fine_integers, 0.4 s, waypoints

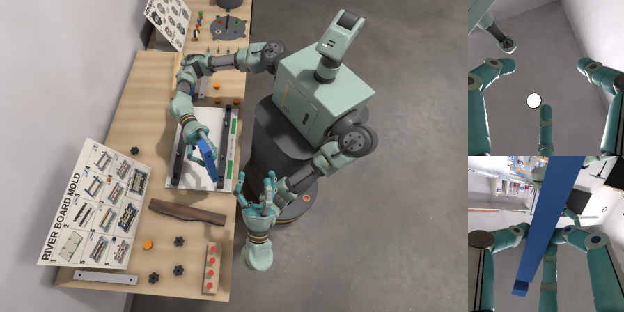R 458 -10 287, 4 100 -1, -97 4 22, 16, tips 0 -29 146, 12 5 141, 2 6 143. L 385 160 378, -46 -68 57, 72 -67 -20, 85, tips 0 51 147, 43 -25 147, -43 -25 147. Base. Camera 564 320 1002, -22 -37 -90, -84 54 -1
45829,-1042,28682,-10671,13919,13449,1581,0,-2863,14567,1205,483,14082,248,557,14336,38535,15985,37833,9976,6970,-21909,8521,0,5147,14660,4328,-2507,14666,-4349,-2533,14685,0,0,0

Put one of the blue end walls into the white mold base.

45801,-1029,28730,-10680,13917,13440,1811,100,401,12853,-1206,-717,12228,1947,-2644,11536,41312,11386,35270,10987,9372,-18382,6816,0,4302,14644,3569,-2075,14638,-3583,-2040,14655,0,0,1
